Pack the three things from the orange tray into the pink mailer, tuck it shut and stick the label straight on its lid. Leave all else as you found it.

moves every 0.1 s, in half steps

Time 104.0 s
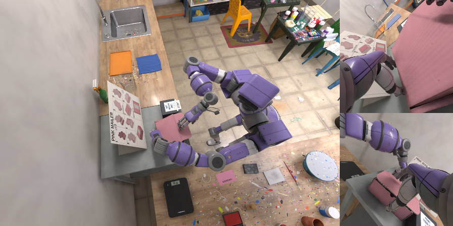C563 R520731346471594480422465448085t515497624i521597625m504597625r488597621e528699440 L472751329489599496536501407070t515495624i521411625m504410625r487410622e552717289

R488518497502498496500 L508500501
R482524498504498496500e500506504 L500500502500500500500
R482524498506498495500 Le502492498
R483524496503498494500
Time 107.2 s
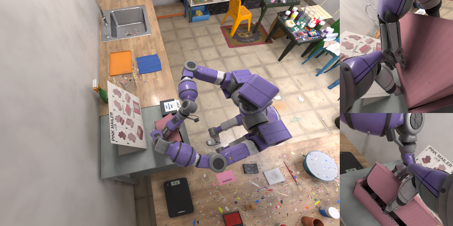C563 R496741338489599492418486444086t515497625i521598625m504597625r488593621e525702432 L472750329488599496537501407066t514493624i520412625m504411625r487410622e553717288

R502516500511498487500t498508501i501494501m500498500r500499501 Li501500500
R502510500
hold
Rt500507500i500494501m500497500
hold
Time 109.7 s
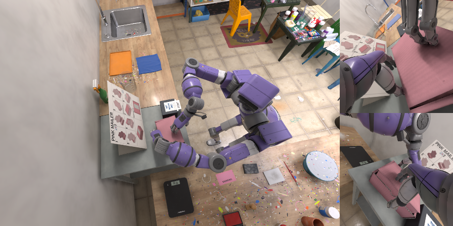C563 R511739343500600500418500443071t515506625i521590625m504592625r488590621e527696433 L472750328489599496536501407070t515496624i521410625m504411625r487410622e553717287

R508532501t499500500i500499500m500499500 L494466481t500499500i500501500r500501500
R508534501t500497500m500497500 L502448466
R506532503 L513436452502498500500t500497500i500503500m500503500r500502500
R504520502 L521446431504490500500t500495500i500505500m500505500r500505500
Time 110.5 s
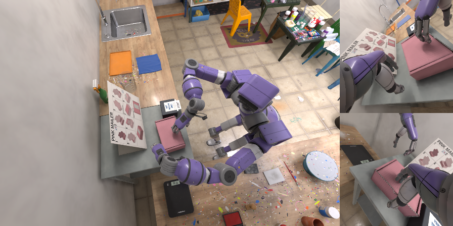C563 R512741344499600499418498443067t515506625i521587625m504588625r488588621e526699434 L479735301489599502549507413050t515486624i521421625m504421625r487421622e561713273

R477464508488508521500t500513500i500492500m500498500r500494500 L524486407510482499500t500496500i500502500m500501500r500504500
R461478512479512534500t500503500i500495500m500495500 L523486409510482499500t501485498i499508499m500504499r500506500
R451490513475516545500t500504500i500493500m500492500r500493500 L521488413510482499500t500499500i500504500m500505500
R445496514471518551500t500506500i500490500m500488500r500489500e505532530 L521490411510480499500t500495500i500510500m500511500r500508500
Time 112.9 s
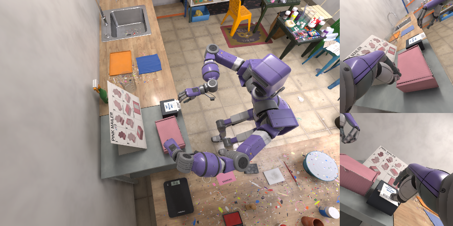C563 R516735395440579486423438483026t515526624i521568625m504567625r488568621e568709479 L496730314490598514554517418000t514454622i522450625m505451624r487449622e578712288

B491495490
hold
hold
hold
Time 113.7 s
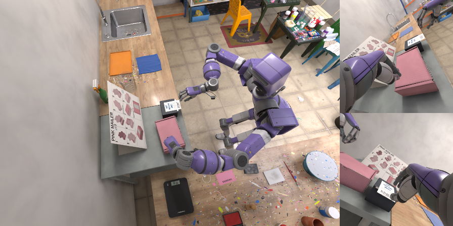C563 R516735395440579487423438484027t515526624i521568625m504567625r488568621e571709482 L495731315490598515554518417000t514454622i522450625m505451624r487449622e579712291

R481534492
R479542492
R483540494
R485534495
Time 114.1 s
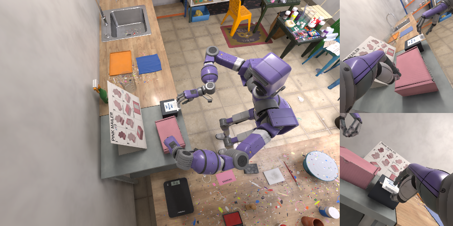C563 R512743394440579487423439484027t515526624i521568625m504567625r488568621e570714480 L495731315490598515554518417000t514454622i522450625m505451624r487449622e579712291

R487528495e495510490
R484516498
R482504498
R486500497
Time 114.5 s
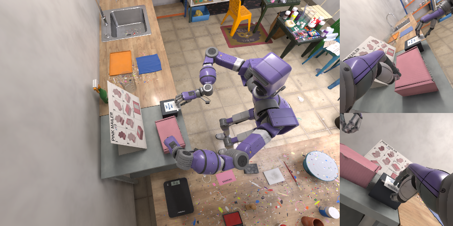C563 R508746393440579487423439484027t515526624i521568625m504567625r488568621e569715479 L496730315490598515554518417000t514454622i522450625m505451624r487449622e579712291

hold
hold
Rt500503500i500498500m500497500r500498500
Rt500505500i500496500m500495500r500496500
Rt500505500m500495500r500496500
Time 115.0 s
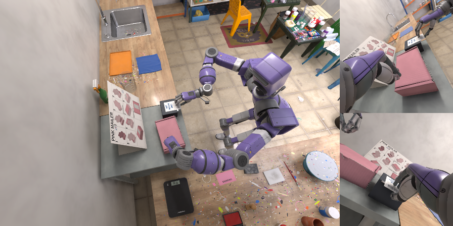C563 R508746393440579487423439484020t515530624i521565625m504564625r488565621e569715478 L496730315490598515554518417000t514454622i522450625m505451624r487449622e579712291

Rt500505500i500496500m500495500r500496500
Rt500505500i500496500m500495500r500496500
Rt500504500i500496500m500495500r500496500
Rt500505500i500496500m500499500r500496500
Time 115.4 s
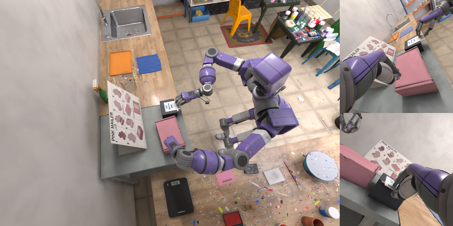C563 R508746393440579487423438484012t515534625i521560625m504560626r488560621e569715478 L496730315490598515554518417000t514454622i522450625m505451624r487449622e579712291

Rt500506499i500496500m500500499r500496500
Rt500501499i500496500m500500499r500496500
Rr500495500
Rt501513496i499494498m500496499
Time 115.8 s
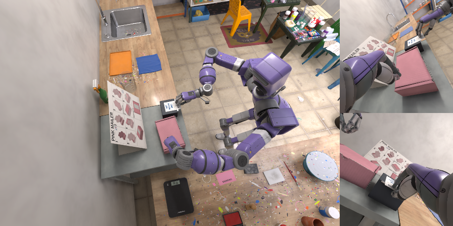C563 R508746393440579487423438484009t515534624i521557625m504560625r488555622e569715478 L496730315490598515554518417000t514454622i522450625m505451624r487449622e579712291

Rt503527489i499488494m500492497
Rt502523492i499491496m500494498r500497499
Rt501511497i500493497
Ri500491497r501495498
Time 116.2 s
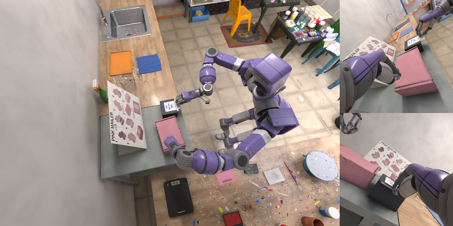C563 R508745393439578487423438484001t515542623i521557625m503559625r487556622e569715478 L496730315490598515554518417000t514454622i522450625m505451624r487449622e579712291

R498506500t501508497i500490496m501494497
R498496500t502511496i499490496m501493497
R498482500t501513495i499489496
R496472500t501513495r500496498
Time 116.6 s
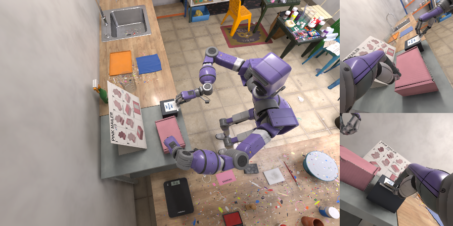C563 R508743393440579487423438484000t515543623i520555624m504555624r488553621e569714478 L495731315490598515554518417000t514454622i522450625m505451624r487449622e579712291

R498464500500502500500t501514494i500490496r500496498
R500456502t502515493i500489495r500499500e500470498
R500448502500500500500i500489495m500495498
R496444502t502515494i499488495
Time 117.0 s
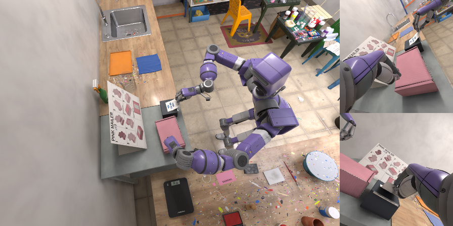C563 R507734393440579487423438484000t516544622i521554624m504555624r488551621e569709479 L496730315490598515554518417000t514454622i522450625m505451624r487449622e579712291

R494442503t502516493m500494497r500499500
R496442500t502517492i499487494
R498442500t502518492i499486494m500493497e504464498 Le500500500
R498446496t502519491i499485493r500499499
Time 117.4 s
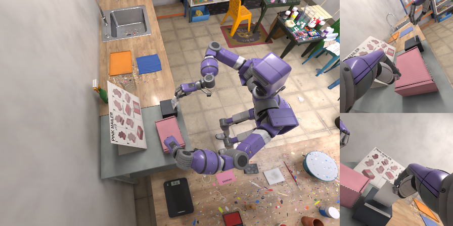C563 R507722394440579487423438484000t515544622i521554624m504555624r488550620e570703479 L496730315490598515554518417000t514454622i522450625m505451624r487449622e579712291

R497450494t503520490
R498468496t503522490i499484493m501492497
hold
Rt503523489i498483492m501491496
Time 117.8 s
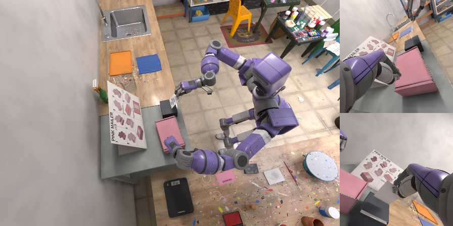C563 R506717393440579487423438484000t515545623i521554625m504555625r488549620e570699478 L496730315490598515554518417000t514454622i522450625m505451624r487449622e579712291

R500500500t503525487i498481491m501490495
R497500494
R485498471
R470498445500498500500e473492451
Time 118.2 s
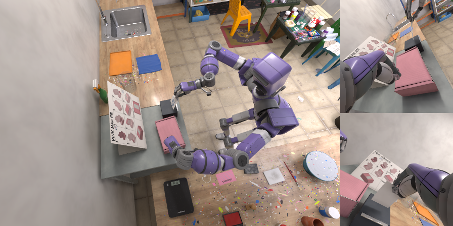C563 R504716389440579487423438484000t516544623i523553625m505555625r488549620e569699475 L496730315490598515554518417000t514454622i522450625m505451624r487449622e579712291

R460500424500496500500e464494427
R455500414498496500500e463498417
R454498410498496500500e467500413
R454498408498496500500e472498410
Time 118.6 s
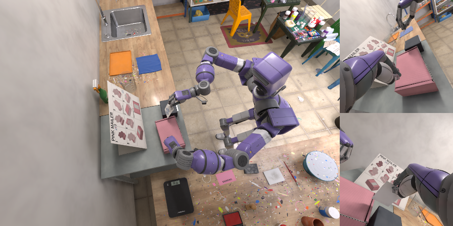C563 R495716372441579485423439482000t516544623i523553625m505555625r488549620e562698460 L496731315490598515554518417000t514454622i522450625m505451624r487449622e579712291

R454498406498496500500e476504406
R452498407e482506403
R454498406498496502500e490502405
R456498408498496502500m500489494
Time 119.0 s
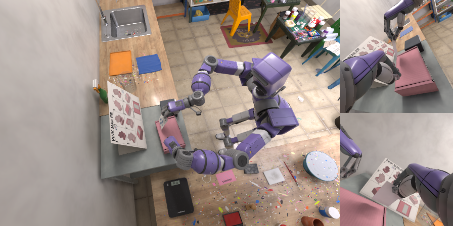C563 R486716353441579483423439481000t516544623i523553625m505555625r488549620e558699440 L495731315490598515554518417000t514454622i522450625m505451624r487449622e579712291

R461496418498496500500
R469496439
R482500464498498502500
hold
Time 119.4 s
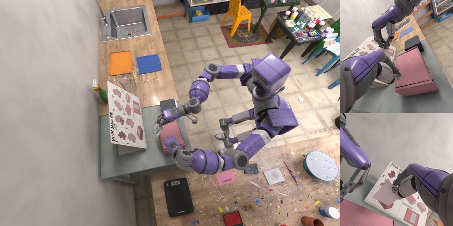C563 R480716342441579482424439480000t516544623i523553625m504554624r488549620e558700425 L496730315490598515554518418000t514454622i522450625m505451624r487449622e579712291

hold
hold
R502514504
R507526507t503524488i497481490
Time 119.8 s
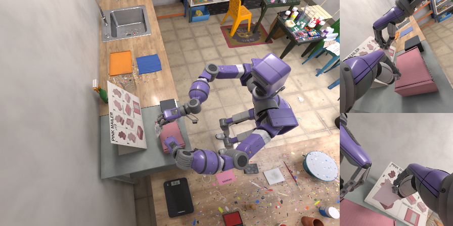C563 R481718342441579481424438480000t516544623i523553625m504554624r488549620e558701425 L496730315490598515554518417000t514454622i522450625m505451624r487449622e579712291

R515528510
R523518508e498502520
R527516507e498500518
R527516507e498504516
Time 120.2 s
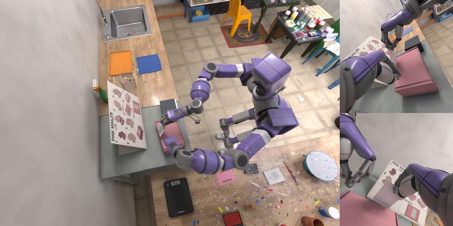C563 R485722344441578481424438481000t515544623i519554624m504554624r488549620e557702429 L496731315490598515554518417000t514454622i522450625m505451624r487449622e579712291

R525520507e498508516
R525518507e497506514
R525520507e500506516
R525518507 L498500504
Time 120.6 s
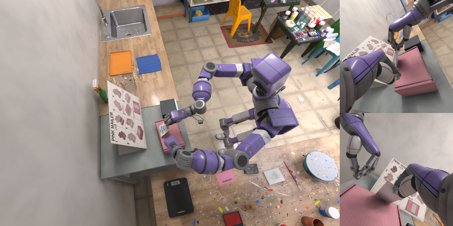C563 R491725345441578481424438480000t515544623i519554624m504554624r488549620e557704433 L496730315490598515554518417000t514454622i522450625m505451624r487449622e579712291

R523516508 L486502524
R521528508 L477518545
R519524506 L470516555
R519528506 L470518557
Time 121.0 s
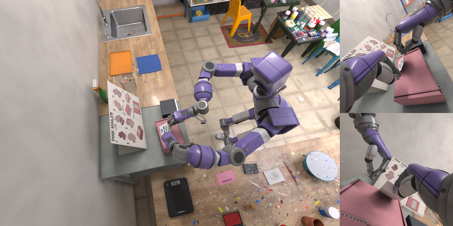C563 R495730347441578481424438480000t515544623i519554624m504554624r488549620e557706435 L491733324491598515554518417000t514454622i522450625m505451624r487449622e576712295

R517528506 L472518559
R515530506e499508512 L474518561
R513530507 L476520555500500500500
R512528503 L477524551
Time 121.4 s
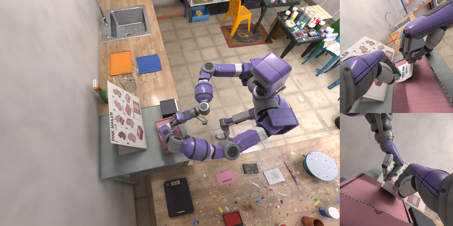C563 R498736348441578481424438480000t515544623i519554624m504554624r488549620e557709437 L485737336491598515554517417000t514454622i522450625m505451624r487449622e571714303

R506516501 L483524544
L488530539
L493528525
L497522510
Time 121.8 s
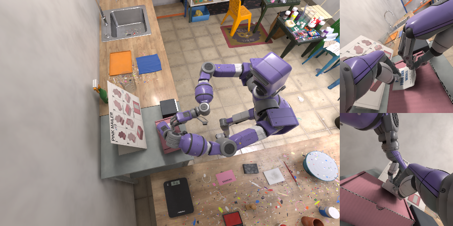C563 R499738348441579481424438480000t515544623i519554624m504554624r488549620e556710437 L483743343491598515554517417000t514454622i522450625m505451624r487449622e569716307

L500522502
Rt503523489i500480490m501490494 L500520502
L500514500
L500514500
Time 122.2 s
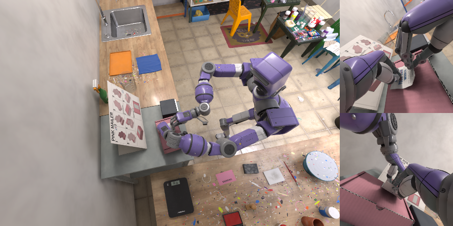C563 R499738348441578481424438480000t516544623i522553624m505553624r488549620e557710437 L483744343490598515554518417000t514454622i522449625m505451624r487449622e569718307

hold
hold
R498502502
R497502506
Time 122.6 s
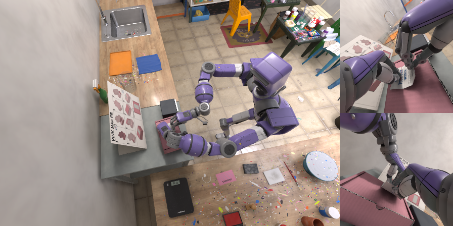C563 R499738348441579481424438480000t516544623i523553624m505553624r488549620e556710438 L483744343490598515553518417000t514453622i522449626m505451624r487449622e569718307

R495502511
R493500513
hold
hold
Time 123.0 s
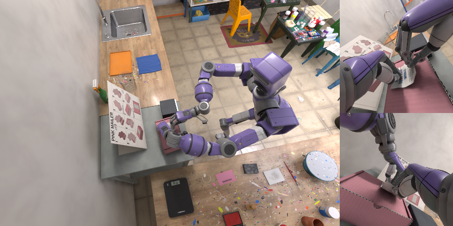C563 R498738350441578481424438480000t516543623i523552624m505554624r488549620e557710439 L483744344490598515553518417000t514453622i522449626m505452624r487449622e569718307

R496502502
hold
Rt501519492i497486494m500492496
Rt500507498i499495498m500497499
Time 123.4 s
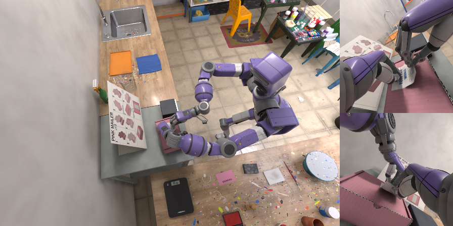C563 R498738350441578481424438480000t516543623i522553625m505554624r488549620e557710439 L483744344490598515553518417000t514453622i522449626m505452624r487449622e569718307

Rt500499500i501500500m500501500
Rt500499500i501501500m500501500r500502500
Rt500498500i500502500m500502500r500503500
Rt499498500i500502500m500502500r500503500
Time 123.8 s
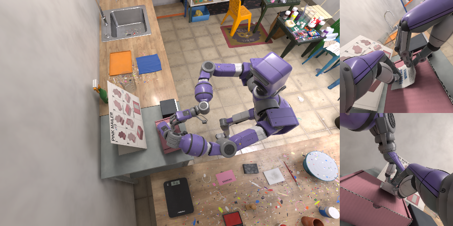C563 R498738350441579481424438480000t517541624i523555625m505556624r488552619e557710439 L483744344490598515553518417000t514453622i522449626m505452624r487449622e569718307

Rt499493500i500506500m500506500r500508501
Rt498487500i499509500m499508500r500510501
Rt498486500m499507501r499511501
Rt498488500i499505501r499507501
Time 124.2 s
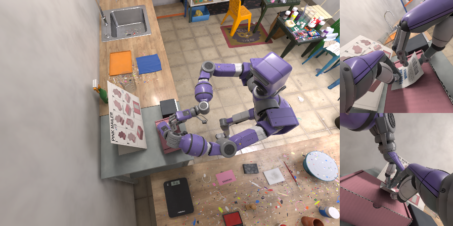C563 R498738350441578481424438480021t516528624i522563625m504564625r488563621e557710439 L483744344490598515553518417000t514453622i522449626m505452624r487449622e569718307

Rt498492500
Ri499501500m500501500r500502501
R502500500t498498500
R508504501502498496500t498500500
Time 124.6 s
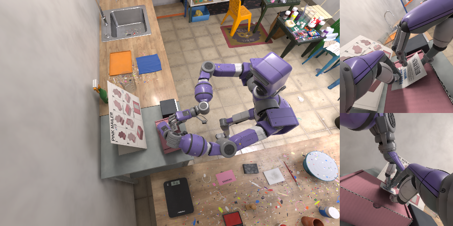C563 R498738350441579481424438480027t515523624i521565625m504565625r487566622e557711439 L483744344490598515553518417000t514453622i522449626m505452624r487449622e569718307

R516508502503496492500t498501500i500501500
R523510506505496491500t500503500
R523510506505498491500t501504500
R523508506505498491500t501504500
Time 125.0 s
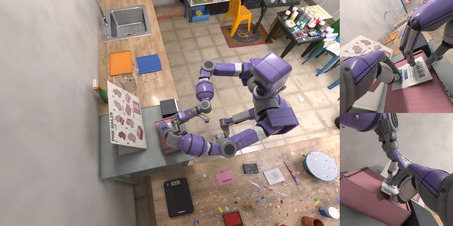C563 R503740352446583482421444477024t514526624i521565625m504565625r487566622e557710441 L483744344490598515553518417000t514453622i522449626m505452624r487449622e569718307

R527506509505496489500t501501500m500501500r500501500e501486512
R526500513505496489500i500501500
R518492520505498487500t500496500i500504500m500504500r500504500
R500474538506498485500t500496500i500505500m500505500r500505500
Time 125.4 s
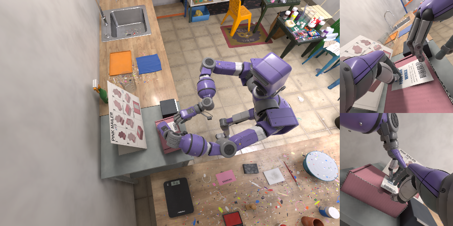C563 R508739355453587484417451473028t515525624i521568625m504568625r487569622e557707444 L483744344490598515553518417000t514453622i522449626m505452624r487449622e569718307

R484460556506500485500
R477448565505500485500t500493500i500507500m500507500r500507500e514460553
R479448565504500483500t500497500i500503500m500503500r500503500e517458548 Le500504500
R478452559505500485500t500493500i500507500m500507500r500507500
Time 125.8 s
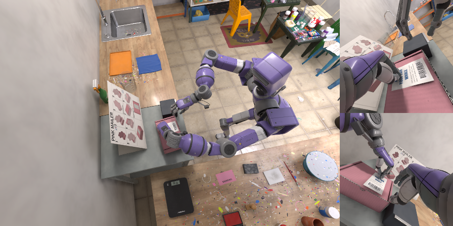C563 R504729369463592488412461471039t515520624i521574625m504574625r487575622e560700455 L483744344490598515553518418000t514453622i522449626m505452624r487449622e569718307

R481462548505500487500t500494500
R487474528
R493492511502500496500i500502500
Rm500501500
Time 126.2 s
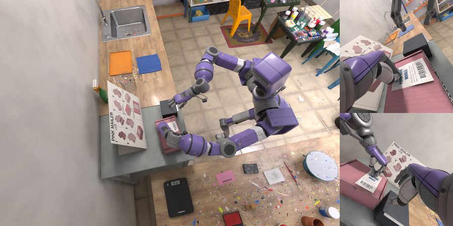C563 R503725374468594489411466471050t515514624i521579625m504579625r487579622e562697459 L483744344490598515553518417000t514453622i522449626m505452624r487449622e569718307

R498500498
L500510496
L500498498
L502484502
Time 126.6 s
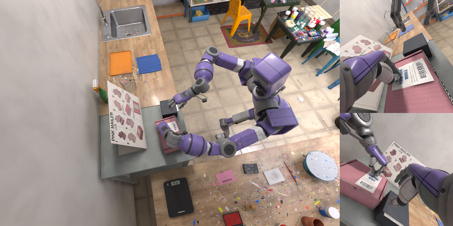C563 R502725374468594489411466471051t515514624i521579625m504580625r487579622e562697459 L483744343490598515554518417000t514453622i522449626m505451624r487449622e569718307

L520480514e510492477
L537486524
L541502524
L530514517
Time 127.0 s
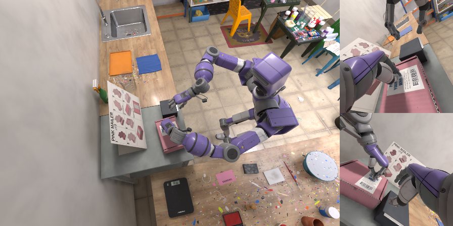C563 R503725374468594489411466471051t515514624i521579625m504580625r487579622e562697459 L490742348490598514554517417000t514453622i522449626m505451624r487449622e572719301

L515524508
L504526502
L500502500
L504482502
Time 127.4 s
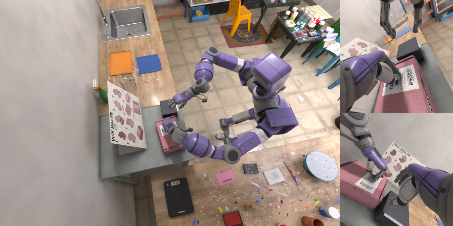C563 R503725374468594489411466471051t515514624i521579625m504580625r487579622e562697459 L491744348490598515554517417000t514453622i522449626m505451624r487449622e574721299

L523478508
L543484510
L545502509
L533512509
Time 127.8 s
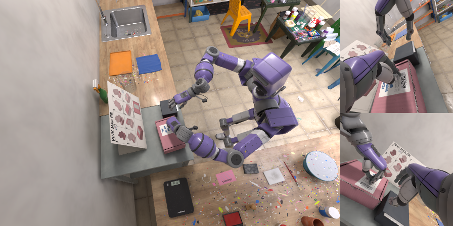C563 R503725374468594489411466471051t515514624i521579625m504580625r487579622e562697459 L499742350490598515554518417000t514453622i522449626m505451624r487449622e577721294

L517524506
L504528502
L500520500
hold
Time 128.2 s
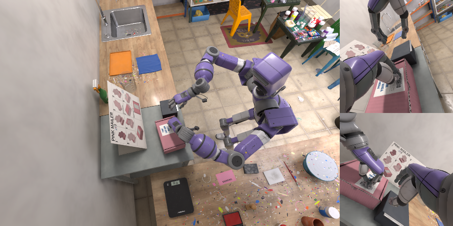C563 R503725374467594489411466471051t515514624i521579625m504580625r487579622e562697459 L500745351490598515554518418000t514453622i522449626m505452624r487449622e579724292

hold
L500492498
L501470494t505474485i497520490
L502450480t504482491i498513494m500503498r500498500
L504444461t502496499i499504498m500498500r500497500e507468487
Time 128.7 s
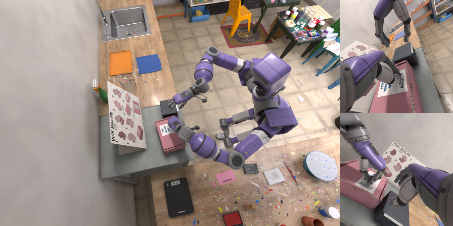C563 R502725374468594489411466471051t515514624i521579625m504580625r487579622e562697459 L500740349490598515554518417000t514453622i522449626m505451624r487449622e578721292

L508446439t501512502i499491500m499489501r500492499e512468481
L508448423t500508502i500497500m499495501r500497500e516472478
L511448414t500512502i500493500m499492501r500493500e516472478
L516450420t500505501i500498500m500498500r500498500
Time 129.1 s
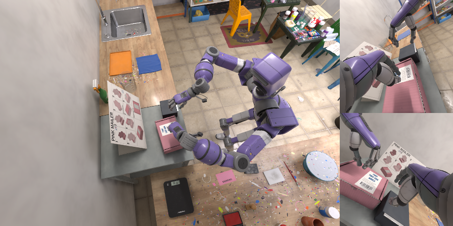C563 R502725374468594489411466471051t515514624i521579625m504580625r487579622e562697459 L502729334490598515554518417005t515463624i522443626m504443625r487442622e581715288

L515454428t500508500i499493500m500493500r500493500
L510462441t500511500i499489500m500489500r500490500
L504480465t500516500i500484500m500486500r500484500
Lt500517500i500483500m500483500r500483500
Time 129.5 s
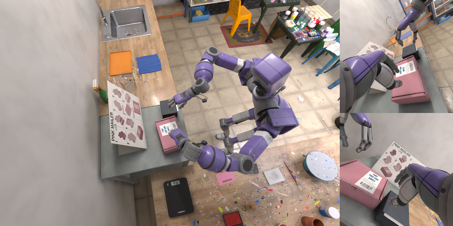C563 R502725374468594489411466471051t515514624i521579625m504580625r487579622e562697459 L504721322490598515554518417030t515475625i521431626m504431625r487430622e584711285

L500500500t500515500i500485500m500485500r500485500
Lm500490500
hold
hold
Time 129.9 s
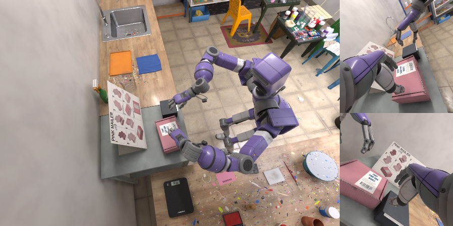C563 R502725374468594489411466471051t515514624i521579625m504580625r487579622e562697459 L504721322491598515554518417059t515490625i521416626m504416625r487416622e584711285

hold
hold
hold
hold
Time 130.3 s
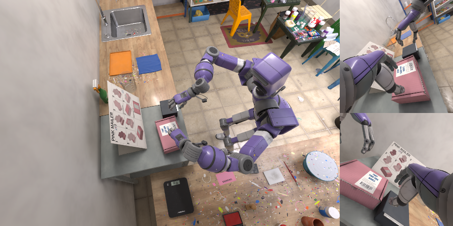C563 R502725374468594489411466471051t515514624i521579625m504580625r487579622e562697459 L504721322491598515554517417059t515490625i521416626m504416625r487416622e584711285

hold
hold
